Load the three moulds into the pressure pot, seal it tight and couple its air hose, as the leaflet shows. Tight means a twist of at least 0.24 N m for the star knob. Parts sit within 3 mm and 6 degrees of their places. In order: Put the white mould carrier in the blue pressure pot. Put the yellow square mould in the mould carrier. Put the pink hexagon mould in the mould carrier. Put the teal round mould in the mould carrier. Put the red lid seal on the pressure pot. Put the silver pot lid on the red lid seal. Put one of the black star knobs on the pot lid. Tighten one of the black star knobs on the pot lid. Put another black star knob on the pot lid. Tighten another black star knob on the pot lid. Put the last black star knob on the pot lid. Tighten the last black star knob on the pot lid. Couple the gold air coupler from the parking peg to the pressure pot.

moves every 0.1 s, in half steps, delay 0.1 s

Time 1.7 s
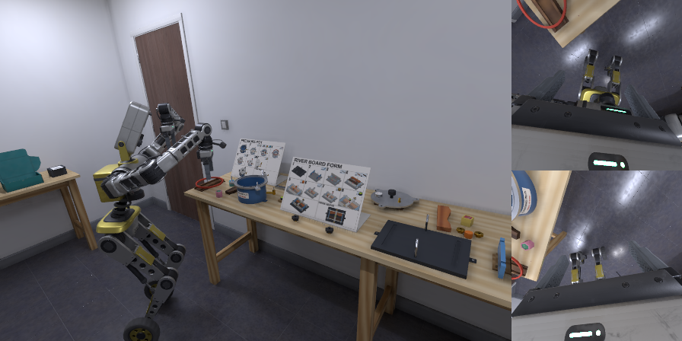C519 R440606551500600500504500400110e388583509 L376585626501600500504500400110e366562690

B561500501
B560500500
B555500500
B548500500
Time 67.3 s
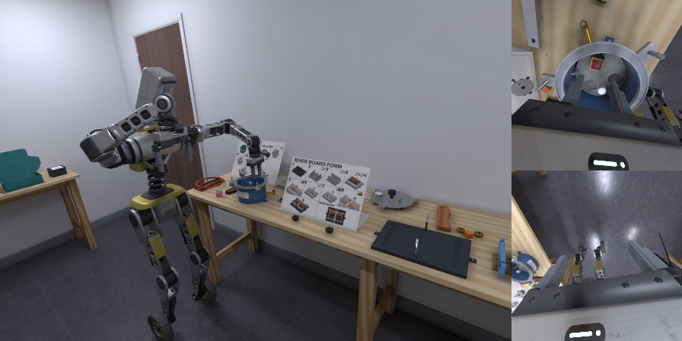C519 R424569474500600500438500422110e359546475 L491640623500600500438500421060e452572682

L488474495500468500500
L485472494500464500500
L483474494500464500500
L484474493500464500500
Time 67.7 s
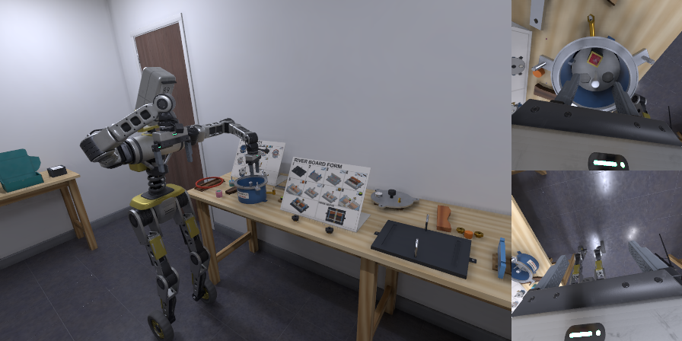C519 R424569474500600500438500422110e359546475 L488635621501600500461500408060e451570683

L487476493501462502500
L487482493498462501500
L486486492498464501500
L486492492500464500500
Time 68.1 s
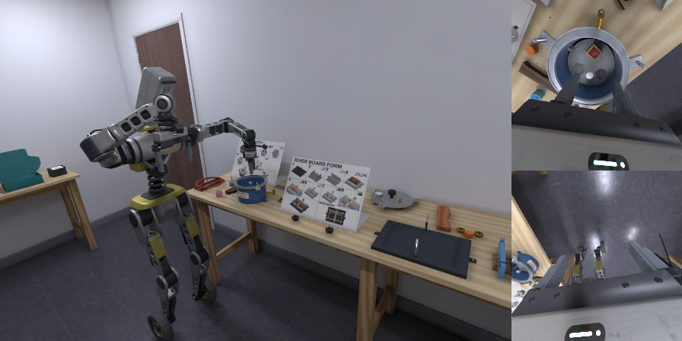C519 R424569474500600500438500422110e359546475 L486631620500600500485500401060e450570683

L485498490500464500500
L486500492500464500500
L486500492500464500500
L485500490500464500500
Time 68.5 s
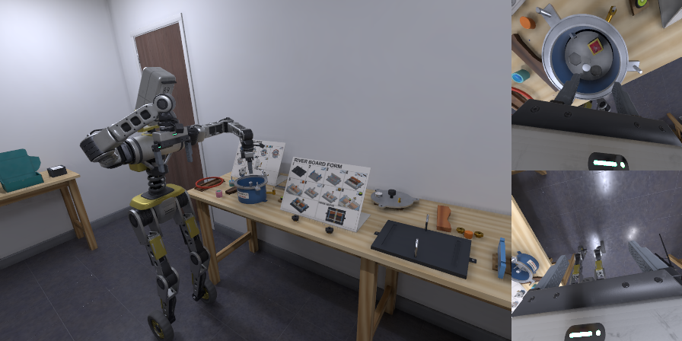C519 R424569474500600500438500422110e359546475 L482630618500600500516500401060e451570683

L485500490500464500500
L486500492500464500500
L489500492500464500500
L488500491500464500500
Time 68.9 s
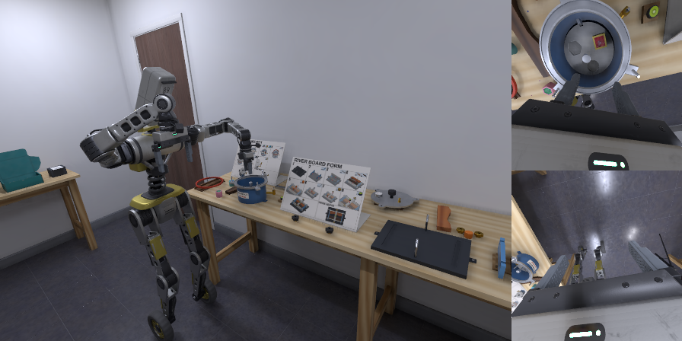C519 R424569474500600500438500422110e359546475 L479630616501600500539500408060e451570682

L487500489500462500500
L488500491498462501500
L488500491498464501500
L488500491500464500500
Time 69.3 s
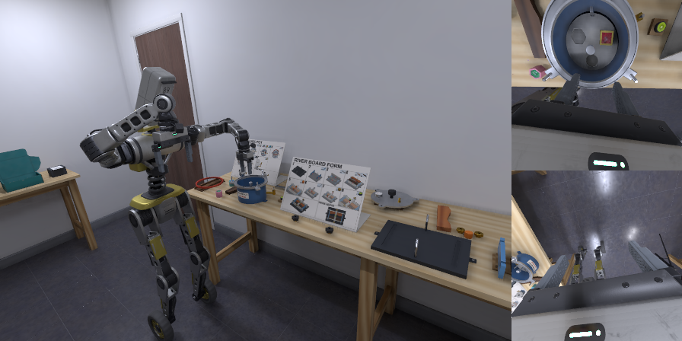C519 R424569474500600500438500422110e359546475 L477630614500600500563500423060e452571682

L488500491500464500500
L488500491500464500500
L488502491500464500500
L488502491500464500500
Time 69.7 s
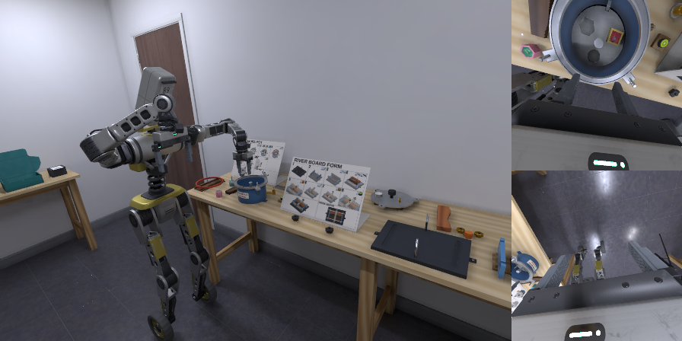C519 R424569474500600500438500422110e359546475 L474630612500600500584500446060e453572681

L488500491500464500500
L488500491500464500500
L485500490500464500500
L485500490500462500500
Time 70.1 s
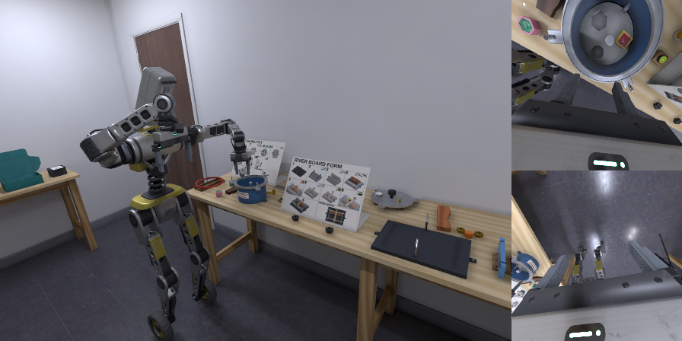C519 R424569474500600500438500422110e359546475 L471630610501600500596499471060e454572680

L488500491501464502500
L488500491501468502500
L491498492498472501500
L493500495500478500500
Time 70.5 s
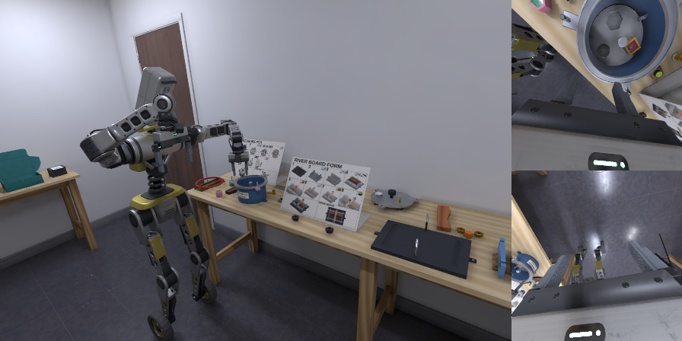C519 R424569474500600500438500422110e359546475 L469630608500600500600500496060e455573679

L496500497500486500500e502494499
L498500497500494500500
hold
L500502500500500500500
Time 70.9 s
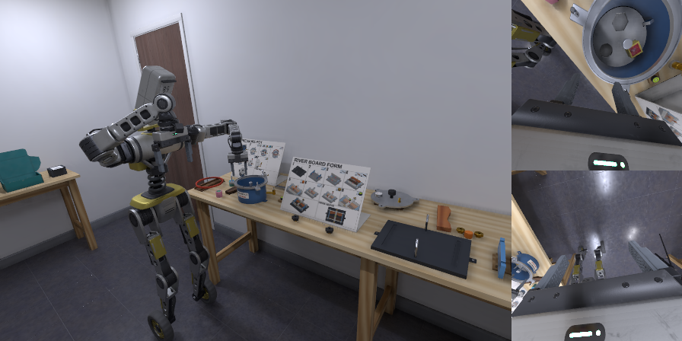C519 R424569474500600500438500422110e359545474 L468630607500600500600500502060e455573678

hold
B499500500
B492500499
B480500498
B466500498
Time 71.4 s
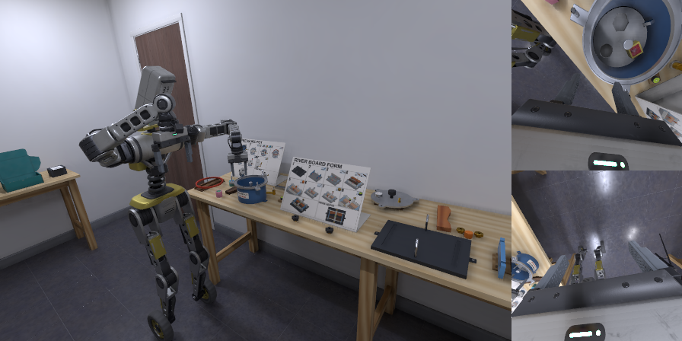C519 R422569475500600500437500422110e356545477 L467630608500600500600500502060e453573680

B454500497
B445500496
B441500495
B441500496
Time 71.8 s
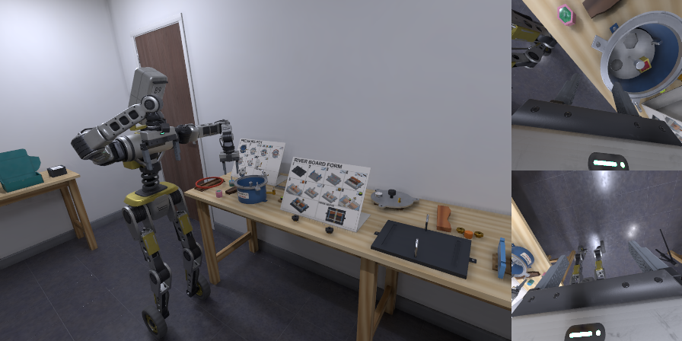C519 R404569488500600500437500423110e337545491 L450630620500600500600500501060e436573693

B445501496
B452501496
B462500497
B475500498
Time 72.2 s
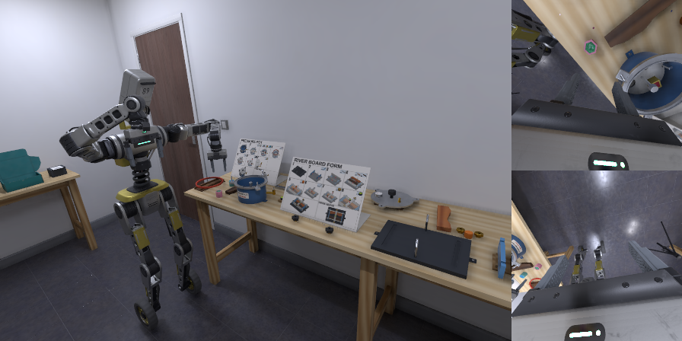C519 R385568502500600500436500423110e319545505 L432630634500600500600500500060e420573706

B490500499
hold
hold
L500500500
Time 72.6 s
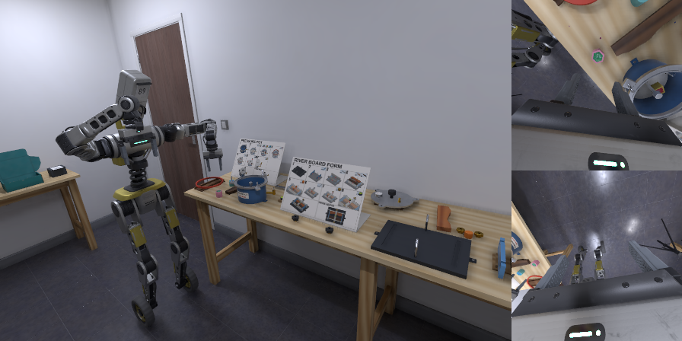C519 R381568505500600500435500424110e316545506 L429630636500600500600500499060e418573708

hold
hold
hold
L501512502500500500494
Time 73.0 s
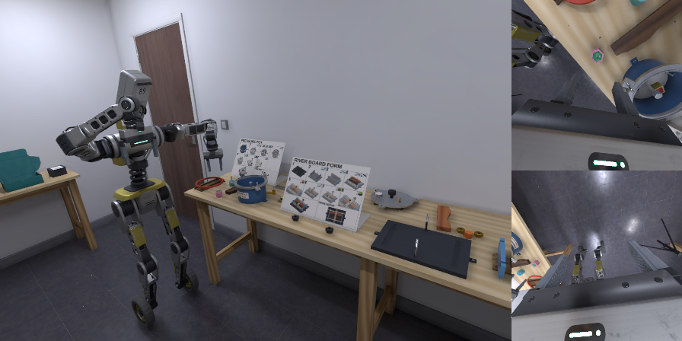C519 R381569504500600500435500424110e317545506 L429630636500600500600500499060e418573707

L500526504
L499544507500498500500
L499558507
L499562507500498500500
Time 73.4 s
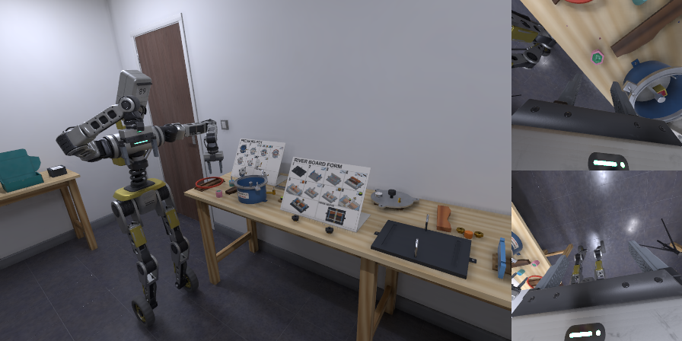C519 R381569504500600500435500424110e317545506 L429637637500600500600500500054e418574708

L498562508500498500500
L497562506
L498562505499498498500
L499562503
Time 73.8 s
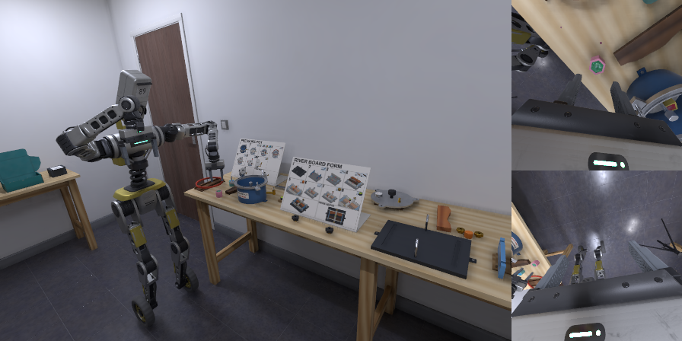C519 R381569504500600500435500424110e317545506 L429651639500600500600500501054e418577707

L501562502
L500556500
L500548500
L500536500
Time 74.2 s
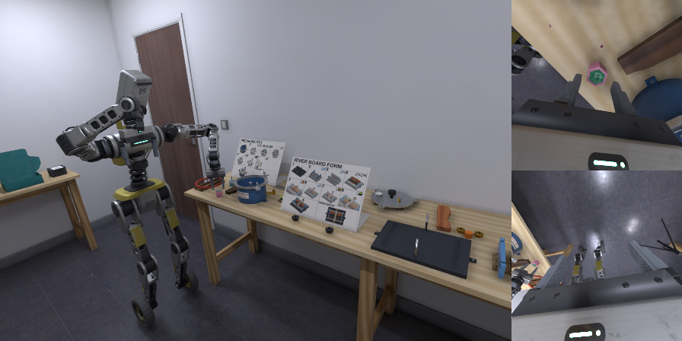C519 R381569504500600500435500424110e317545506 L429664639500600500600500502054e420582705

L500526500
L499512498
hold
L500500500
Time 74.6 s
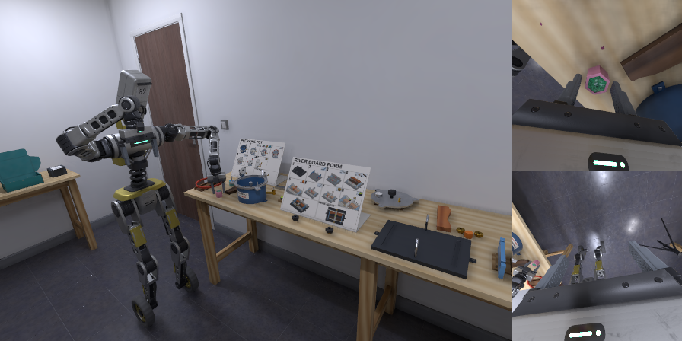C519 R381569504500600500435500424110e317545506 L429669639500600500600500502054e420583704

hold
L500500500500500500460
L500500500500500500460
L500500500500500500460
L500500500500500500490
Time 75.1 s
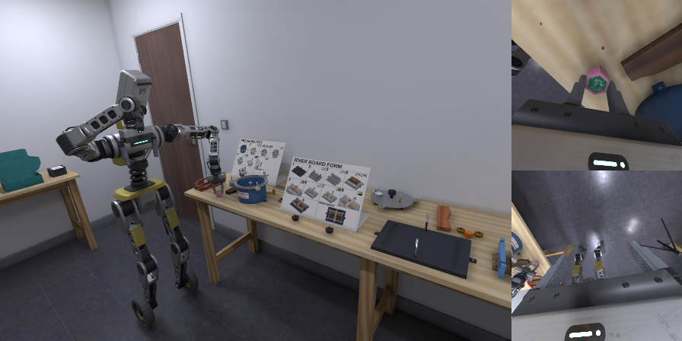C519 R381569504500600500435500424110e317545506 L429669639500600500600500502037e420583704

L500500500500500500490
L500500500500500500490
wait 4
L500486500
L500468500500498500500
L502448499
L502434499500496500500
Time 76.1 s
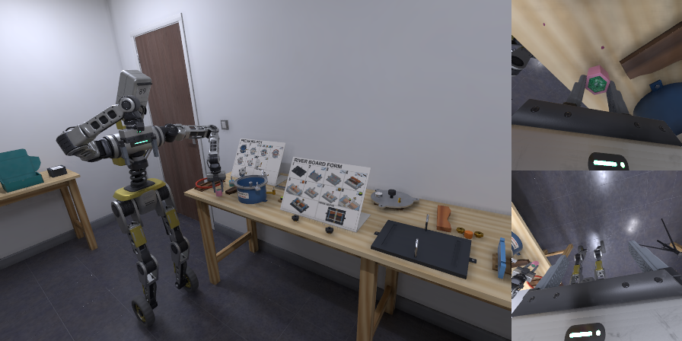C519 R381569504500600500435500424110e317545506 L429666639500600500600500503037e420582705

L502426499
L503424501501496502500
L504424500501496502500
L509428500500496500500
